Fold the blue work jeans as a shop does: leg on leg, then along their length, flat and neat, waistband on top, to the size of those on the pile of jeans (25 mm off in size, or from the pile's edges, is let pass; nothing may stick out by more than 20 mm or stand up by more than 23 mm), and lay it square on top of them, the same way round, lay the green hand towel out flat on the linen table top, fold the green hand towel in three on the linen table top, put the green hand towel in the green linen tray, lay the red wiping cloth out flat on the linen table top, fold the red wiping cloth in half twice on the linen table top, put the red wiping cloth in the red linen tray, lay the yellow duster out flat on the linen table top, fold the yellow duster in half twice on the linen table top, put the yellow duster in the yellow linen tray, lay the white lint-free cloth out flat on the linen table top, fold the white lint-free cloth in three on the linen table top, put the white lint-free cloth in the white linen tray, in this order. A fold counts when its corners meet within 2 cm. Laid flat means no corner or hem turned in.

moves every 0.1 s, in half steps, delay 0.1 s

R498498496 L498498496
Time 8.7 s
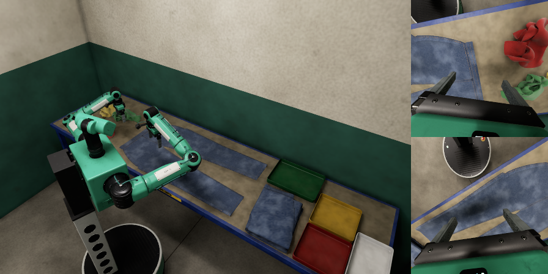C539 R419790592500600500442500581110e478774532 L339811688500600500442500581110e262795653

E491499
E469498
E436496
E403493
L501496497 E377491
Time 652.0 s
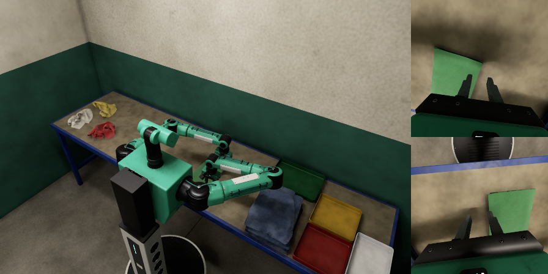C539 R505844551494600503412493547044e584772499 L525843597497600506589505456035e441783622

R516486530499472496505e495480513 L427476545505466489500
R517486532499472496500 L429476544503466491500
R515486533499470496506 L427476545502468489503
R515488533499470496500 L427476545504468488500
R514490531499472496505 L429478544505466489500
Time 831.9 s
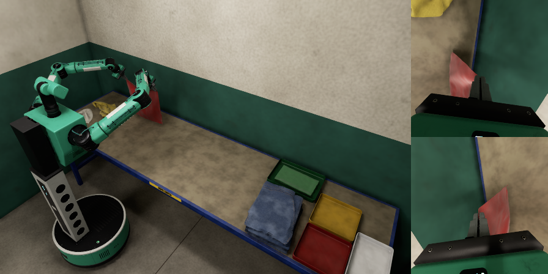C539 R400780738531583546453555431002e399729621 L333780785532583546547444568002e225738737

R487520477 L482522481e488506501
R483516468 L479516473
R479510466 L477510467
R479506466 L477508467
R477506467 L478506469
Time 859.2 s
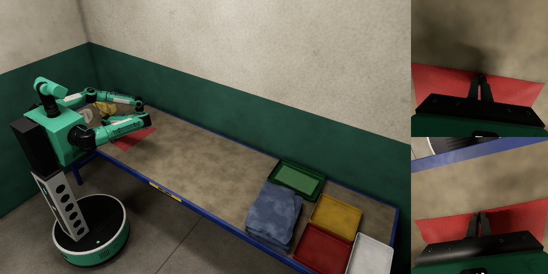C539 R313867683500600500419500558003e391784642 L360867749500600500581500441006e275783724

L499504498500500500495
hold
hold
L496506498
hold
L497504499
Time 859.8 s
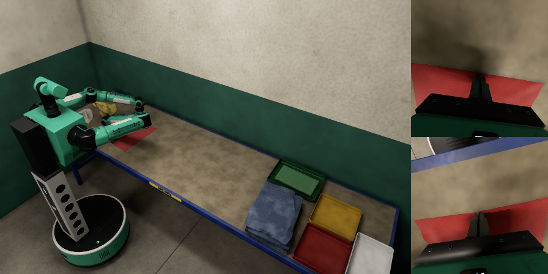C539 R313867683500600500419500558003e391784642 L360867749501600500581500441002e275783724

hold
hold
hold
hold
hold
hold
hold
L497506499
hold
L497504499
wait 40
R499492498 L496494498
R497480499 L494480499
R494464499 L494464499
R493454497499500498500 L494452499
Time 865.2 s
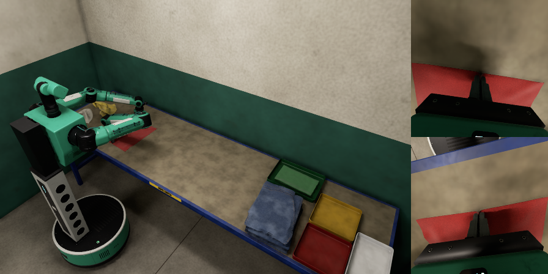C539 R313865683500600500419500559003e391783642 L360866749500600500581500441002e274782725

R493450497 L492448498501498502500
R490450500501500502500 L490450500
R488452501 L490452500501500502500
R487452502501500502500 L487450502502500503500
R487452502501500502500 L485452503e496470505
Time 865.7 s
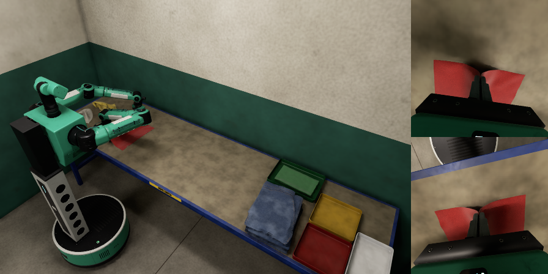C539 R311853683499600500419499559003e392776642 L358853749499600501581501442002e270774728

R485452503502500503500e499472503 L485452503502500503500
R485454503502500503500 L482452503
R481452501502500503500 L482452503501500504500
R478456500502500503500 L478456503
R474460501502500503500 L476458500502500503500
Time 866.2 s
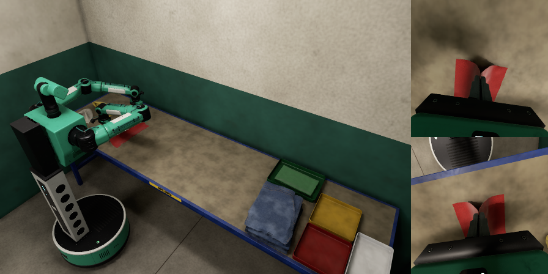C539 R307840684497600502419496559003e391769643 L354841750496600503581505442002e267766730

R470464502502500503500 L468458500503500505500
R465464502503500505500 L464462501503500505500
R464466501503500505500 L461466503503500505500
R461468500503500505500 L460470501e472476509
R460474501503500505500 L460472501503500505500
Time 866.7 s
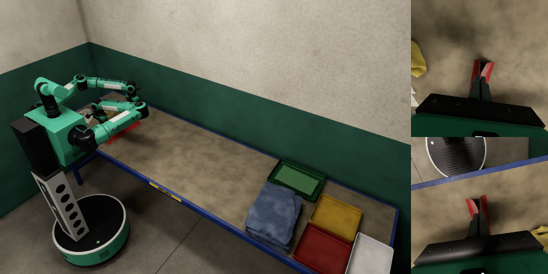C539 R299830685493600505419491558003e388766646 L346831751493600505581509442002e259759733

R457476501503500505500 L457474501503500505500
R457480501 L454480500503500505500
R455486502502500503500 L451484503
R452490501503500505500 L451488503501500504500
R451492500e470496521 L451492503501500504500
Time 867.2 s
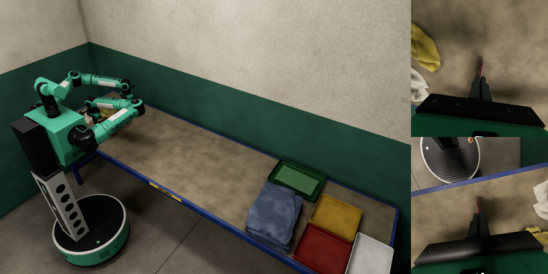C539 R288825686489599507420487558003e381764652 L334825752490599508581513442002e248753736

R451494500504500502500 L451494500503500505500
R454496500504500502500 L452494501e467488506
R463496499502500503500 L461496500502500503500
R474496498502500503500 L474496498
R487498499 L488498496
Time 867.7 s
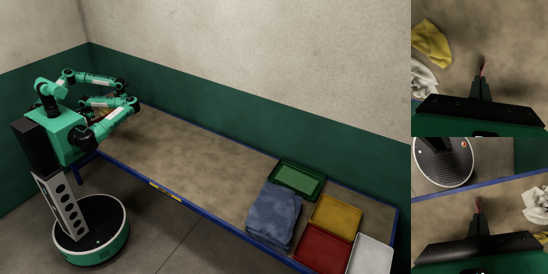C539 R275823686487599509420484558003e372763657 L321824753487599510580517443002e238750738

hold
hold
hold
hold
hold
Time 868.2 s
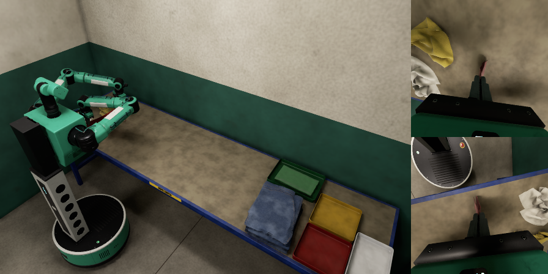C539 R274823687486599510420483558003e370763658 L320824753486599510580517443002e237750738

hold
hold
hold
hold
hold
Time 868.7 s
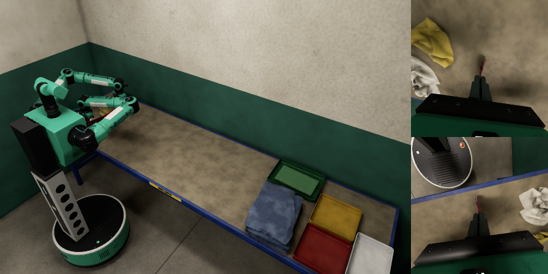C539 R274823687486599510420483558003e370763658 L320824753486599510580517443002e237750738

hold
hold
hold
hold
hold
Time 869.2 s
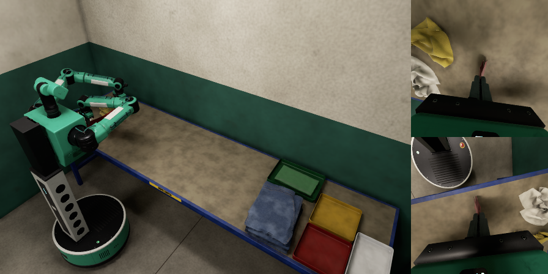C539 R274823687486599510420483558003e370763658 L320824753486599510580517443002e237750738

hold
hold
hold
hold
hold
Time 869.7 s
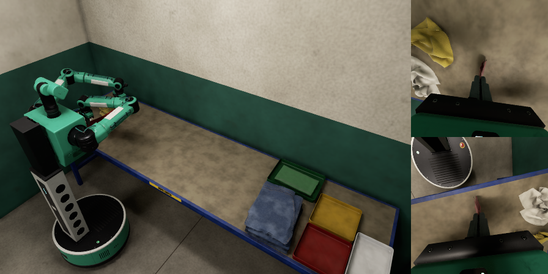C539 R274823687486599510420483558003e370763658 L320824753486599510580517443002e237750738

hold
hold
hold
hold
hold
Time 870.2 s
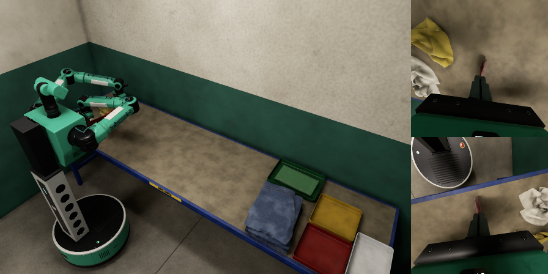C539 R274823687486599510420483558003e370763658 L320824753486599510580517443002e237750738

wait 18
R504506495 L504504495501500502500
R507514493501500502500 L507514493502500503500
R510522490501500504500 L512522492502500503500
R514524488502498506500 L513526491502500503500
R517524486503498505500 L516524489503500505500
R520520484503500505500 L520520486503500505500
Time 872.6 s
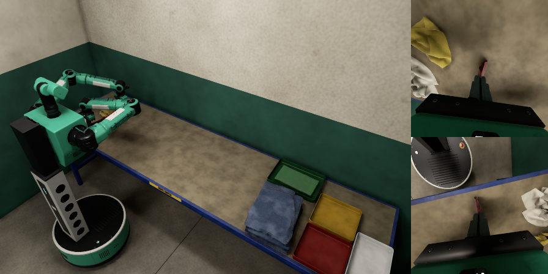C539 R276828685484598510420481557003e374767656 L322828752484598511580520443002e240752738

R524514478503500505500 L524514481505500507500
R527508479505500507500 L525510480506500505500
R527506479505500507500 L527506479506500505500
R527506479505500507500 L527504479505500507500e546502485
R525508480505500507500 L527506479505500507500e549502483
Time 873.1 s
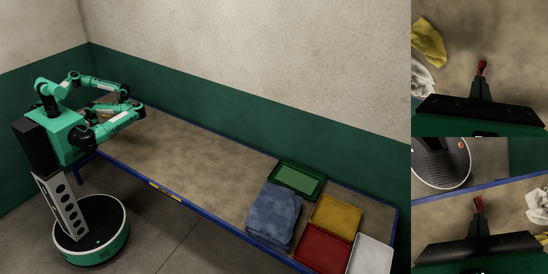C539 R282832681478597514421474556003e383771650 L328833748479597515579526444002e250755736

R526510482505500507500 L526508482505500507500e545506484
R525512480505500507500 L524510481505500507500
R522514480503500505500 L524512481505500504500
R521516481503500505500 L522518482505500504500
R520518484503500505500e529514468 L520518484503500505500
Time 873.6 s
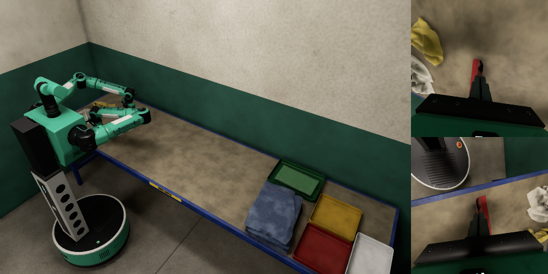C539 R289835676473595518423467555003e392775642 L335836743473595519577533445002e261756732

R523520484503500505500e530514467 L520518484503500505500
R521520485503500505500e528516466 L520518484503500505500e540518480
R520518484503500505500 L519520482505500507500
R519518482503500505500 L522518482505500507500
R519524482503500505500 L519522482503500505500
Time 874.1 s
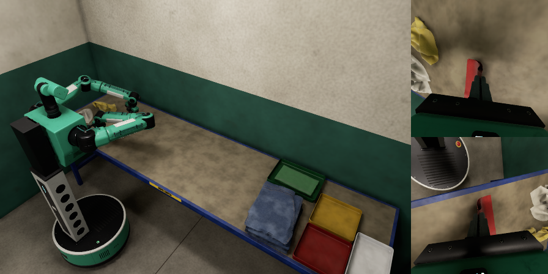C539 R295840672468592521425462554003e400779633 L341841739468592522575538446002e270759727

R519522485505500504500 L520520486505500504500
R517522486503500505500 L518522487505500504500
R517522486503500505500 L517522486503500505500
R519522485503500505500 L517522486503500505500
R517522486503500505500 L517524486503500505500
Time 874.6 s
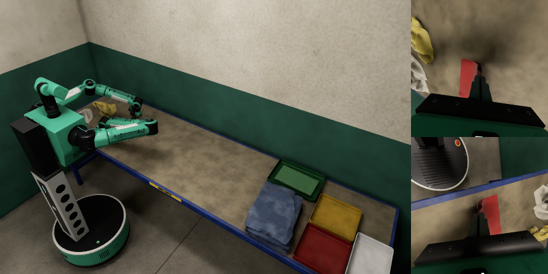C539 R300846668464590524427457553003e406786623 L346847736464590524573543448002e279765722

R517524486503500505500 L517524486505502504500
R517524486503500505500 L517522486505502504500
R517524486503500505500 L517522486503500505500
R515524487503500505500e514512461 L517522486503500505500
R517524486503500505500e514508464 L515524487503500505500
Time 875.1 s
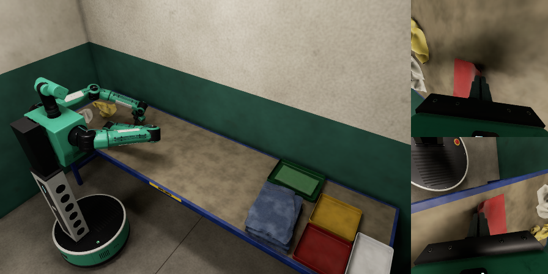C539 R306854664460587527429452551003e411791612 L352854732460587528571549449002e287771715

R517524486e514508464 L515522487e530526467
R517524486502500503500e511510463 L516524484503500501500
R517524486 L517522486504500502500
R517524483501502502500 L516524484
R517522486 L517520486501500502500
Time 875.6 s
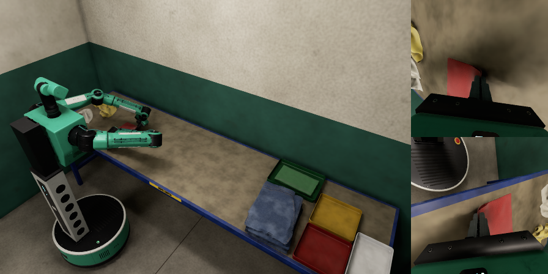C539 R311861661457585529431448550003e414794602 L357861728457585530569552451002e295778707

R515516487503500501500 L514514488
R510510490 L510510490
R504504495500500500500
L498500497
hold
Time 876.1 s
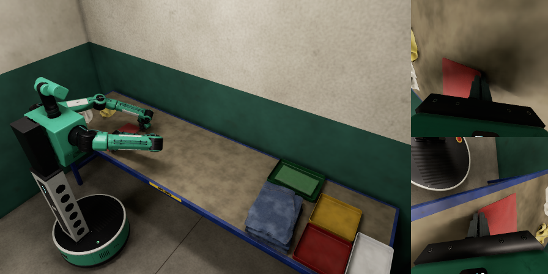C539 R315865658456585530431447550003e416795596 L361865726456585530569553451002e299783701

hold
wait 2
L496498501
R496498501
hold
hold
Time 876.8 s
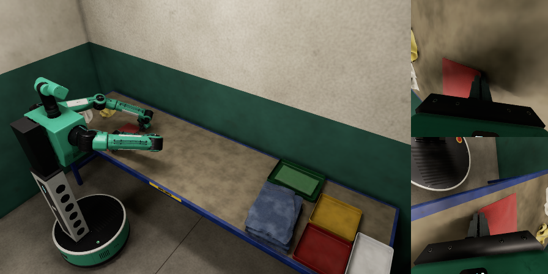C539 R315865658456585530431447550003e416795596 L361865726456585530569553451002e299783701

hold
R499498498500500500505 L496496498500500500514
R499498498500500500509 L497496499500500500509
R499496498 L499494498
R499496498500500500506 L498496497500500500507
R499494498 L498494497
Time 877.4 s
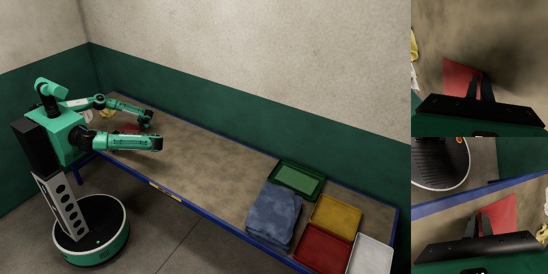C539 R315864658456585530431447550012e416795596 L361865726456585530569553451011e299783701

R501494497 L501494497
R505496494499500498500 L505496494499500498500
R510500490498500497500 L509498489498500497500
R512500489497500495500 L511498488498500497500
R512498489497500495504 L512498489498500497500
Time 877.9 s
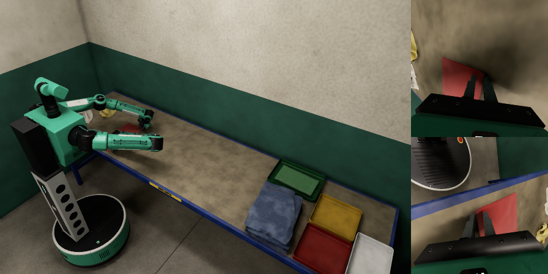C539 R316864657456585529431447550018e417794594 L362864725457585529569552450018e300783700

R512498489 L512498489497500495500
R514498488498500497500e506482491 L512498489498500494505
R514498488497500495500 L513498486499500496500
R512496489497500495500 L512494489497500495500
R508484490493500490500 L510482493493500490500
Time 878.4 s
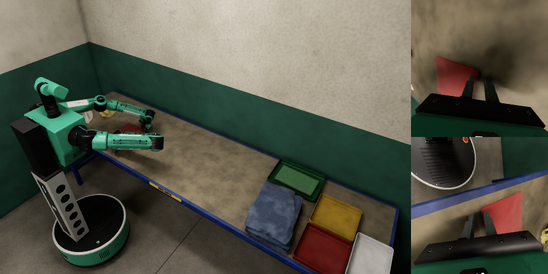C539 R321864654460588527429452551022e418790592 L367865721460587527571549449023e302784697

R503470491491500484503 L507468500490500485500e482468530
R499462491489500481500 L504460502487500482500
R499462491487500482500 L503458501487500482504
R499460491487500482503 L504458499489500484500
R499460491487498482505 L507460500489500484500
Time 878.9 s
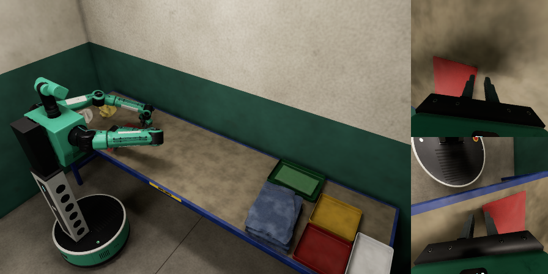C539 R323856652472594520424466555025e417783599 L370857721472594519576534445027e296776705

R500460490487500482500e489454547 L507460500487500482503
R500464490489500484500e487456541 L506462501489500484500
R498478494493500490500 L503474501493500490500
L499492498
R501500497
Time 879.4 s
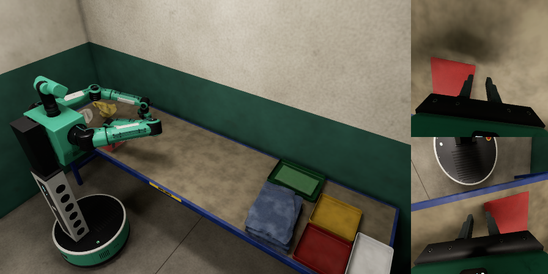C539 R323847650485598510420482557030e414773609 L372848721485598511580518443030e290770713

hold
R498498501499498498504 L496496501499498498500
R507494507499490498500 L489494505498492497500
R522492511499482496500 L481492511499482496505
R539490517498476494500 L474488518501474494500
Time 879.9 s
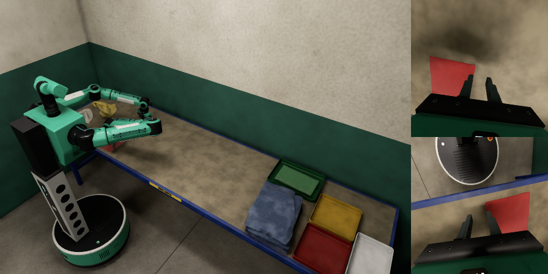C539 R324847650486599509418483555034e415773609 L372848721486599509582517445030e289770714

R545488520498470494500 L469486522500468493504
R549486522500466493500 L468484524497466492500
R549486522499464491505 L470484523497466492506
R550486523499466491500 L470484523497466492500
R550484523499466491500 L467486523498466494500
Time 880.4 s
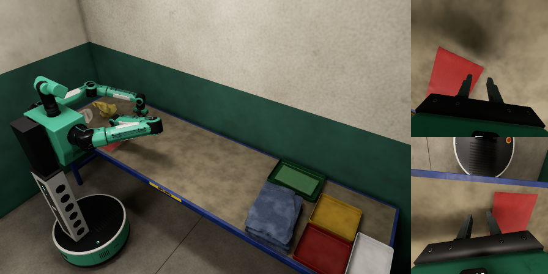C539 R337844655490599505405489530038e417766604 L365844727490599505595511470036e279768722

R549484522499466491500e502474489 L467486523500466493500e464486525
R549484522497466492500e501476494 L470484523499466491503e464484522
R549484525497466492500e499482496 L468484524497466492500
R547488529499466491505e498484501 L467488523497466492500e463496521
R543492534500466493500 L466494518498466494500
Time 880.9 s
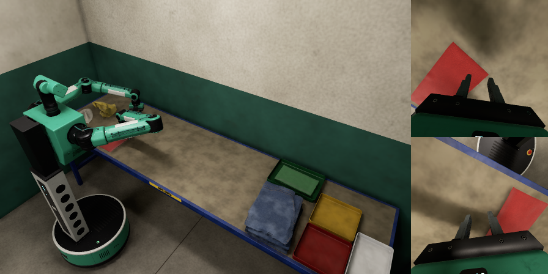C539 R350840661495600501400495502039e418759600 L358841733496600502600504499039e268764729

R544488542501464494500 L468488520499464496503
R541492552499464496500 L467494516501464497500
R537494564501466497500 L467494516500466500500
R533496569500466500500e487500538 L466496514500466500500
R533498572500464500504e484500540 L468498513500466500500
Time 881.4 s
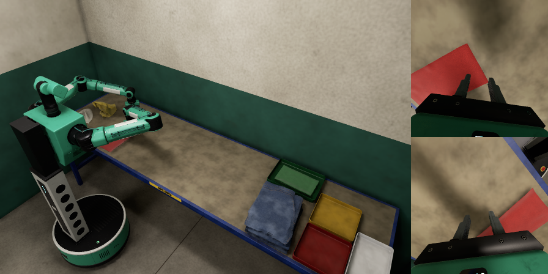C539 R363838675500600500406500466044e416758604 L349839739500600500594500534042e258762734

R531498573502464499500e482504544 L468498513500464500500e477496509
R531498573502464499500 L466498511500464500504
R531496573502466499500 L468492513500466500500
R530500572502466499500 L465500510500466500500
R531498573502464499500 L466498511500464500500
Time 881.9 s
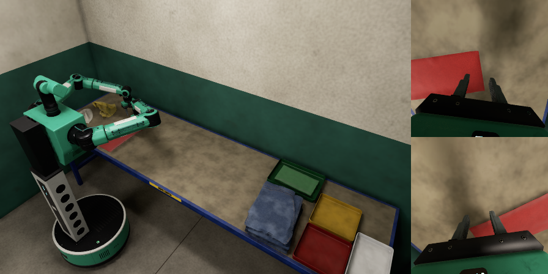C539 R372838695500600499422499437048e412759615 L340839742500600500578500563046e250760737

R531498569502466499500e474510547 L468498510500466500500
R526498555502472499500e475508542 L472498509500474500500
R517498539502480499500e480508531 L479498505500482500505e491496501
R508498519500490500500 L488498501498490501500e500494500
Re494502509 L497492499500496500496e506496498
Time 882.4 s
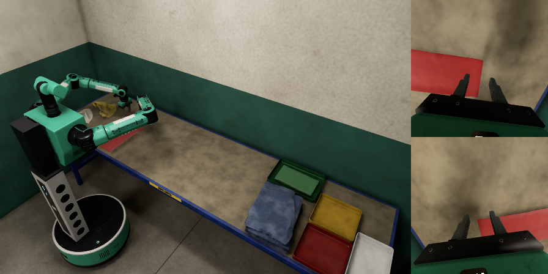C539 R379839711500600499442499418048e406762625 L333840745500600500558500581051e243760739

R501500497502500499500 Le506506498
hold
hold
hold
hold
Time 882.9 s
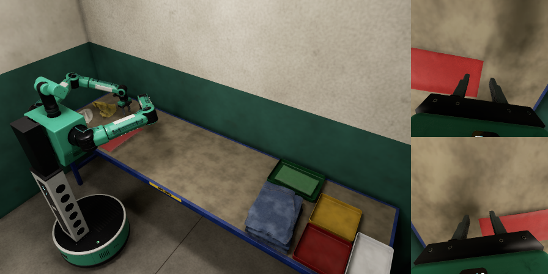C539 R380838712500600500443500418048e406762625 L332839746500600500557500582047e242759739

hold
hold
R501498497 L501500497
hold
L501498497
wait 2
B499500500
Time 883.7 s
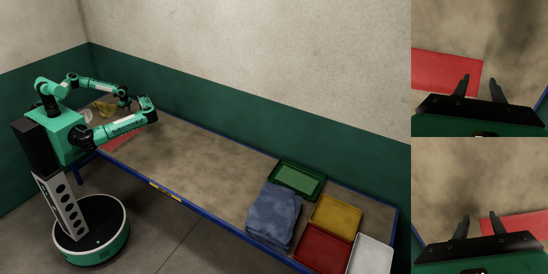C539 R380838712500600500443500418048e406762625 L333839745500600500557500582047e243759738

B492502500
B479505501
B465509501
B453511501
B446513501
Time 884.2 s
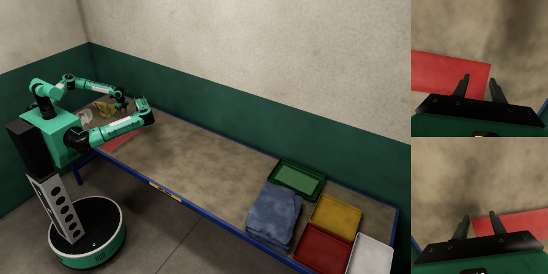C539 R372839705500600499443499418048e400762619 L324839738500600500557500582047e236758733

B443513502
B446513501
B452511501
B463509501
B478505501
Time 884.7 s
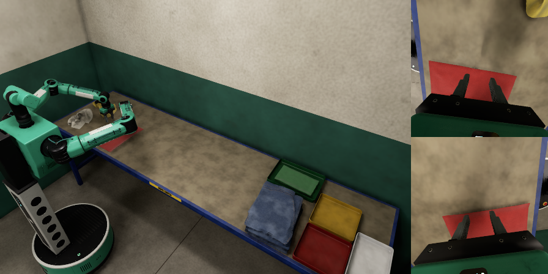C539 R351838687500600500444500417048e378762601 L303839720500600500556500583047e214759713

hold
hold
hold
hold
hold
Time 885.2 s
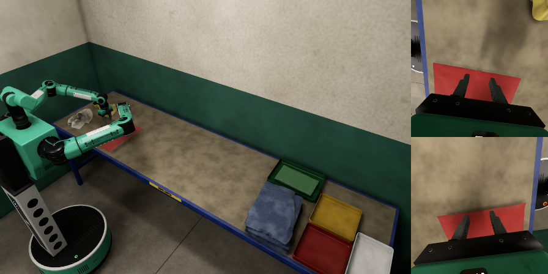C539 R347839685500600499444499417048e373762597 L300840717500600500556500583047e210759709

hold
hold
hold
hold
hold
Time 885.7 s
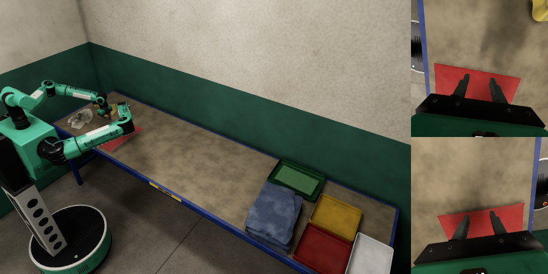C539 R347839684500600500444500417048e373762597 L299839717500600500556500583047e209759709

R488528508500500500504 L507526493500500500504
R479558519 L518556488
R475572524 L525570488
R474570525e472540536 L525570488e541540489
R473570521502502499500e470540535 L523568484
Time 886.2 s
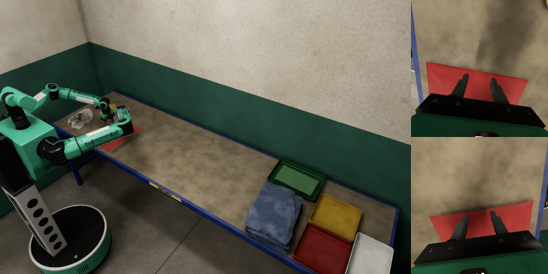C539 R343851688500600499444499417052e370768602 L304851715499600500556501583051e214765708

R474564518e471542532 L520562484502502499500
R482540512 L512538489502502499503
R492514503502500499503
hold
R499496496500500500495 L499496498500500500496
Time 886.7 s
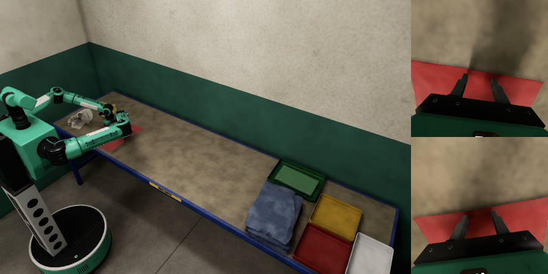C539 R338862692500600500443500418055e365776608 L307862713500600500557500582054e221772706

hold
hold
L499498498
hold
hold
R499508498 L499508498
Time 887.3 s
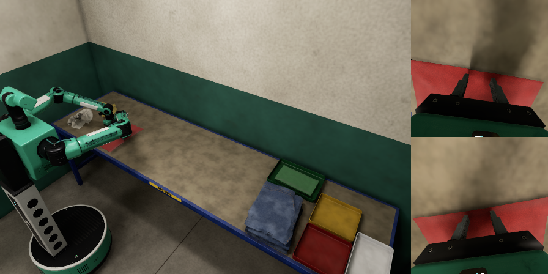C539 R338862692500600500443500418050e365776608 L307862712500600500557500582050e221772706

R500518500 L499518498
R499520498 L499520498
R499512498 L499512498
R499506498 L499508498
R499504498 L499504498
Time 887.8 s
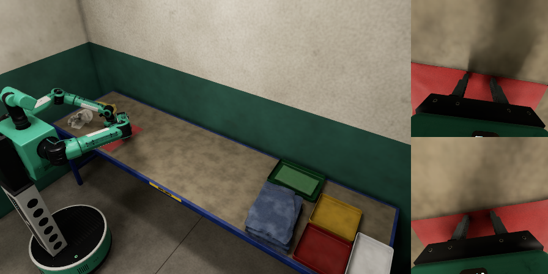C539 R339866692500600500443500418050e365778608 L307866713500600500557500582050e222774706

R499504498 L499504498
R499504498 L499502498
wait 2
L499500498
hold
R499502498 L499502498
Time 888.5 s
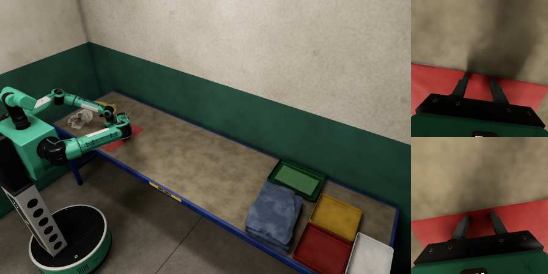C539 R339867692500600500443500418050e364779608 L307867713500600500557500582050e222775706

R499504498 L499504498
hold
L499504498
hold
R499506498500500500494 L499504498500500500494
L499506498
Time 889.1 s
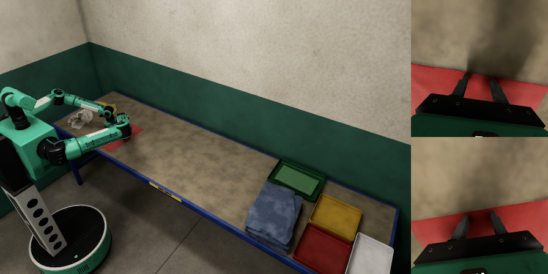C539 R339867692500600500443500418048e364779608 L307867713500600500557500582050e222775706

hold
R498504497
R498504497500500500495 L499504498500500500494
hold
R501506497
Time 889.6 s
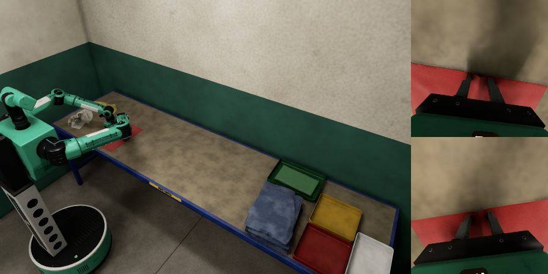C539 R338867692500600500443500418039e364779608 L307867713500600500557500582039e222775706

hold
R501504497500500500494 L497506499500500500494
hold
L499504498
hold
R501506497500500500494 L497504499500500500495
hold
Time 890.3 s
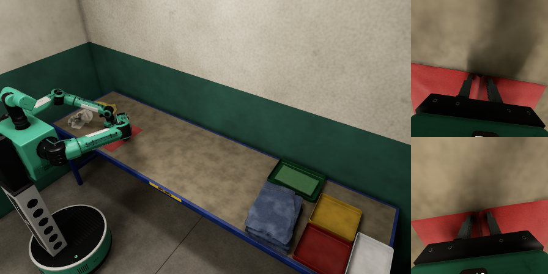C539 R338867692500600500443500418033e364779608 L307867713500600500557500582033e222775706

L499506498
R501504497
hold
L499504498
R499506498
hold
hold
R501504497
L499506498
hold
R501506497
L499504498
hold
hold
L499506498
R501504497
hold
hold
R501506497 L497504499
hold
hold
hold
L499506498
R501504497
hold
R501506497
L499504498
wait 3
R501504497 L499506498
hold
hold
R499506498
L499504498
hold
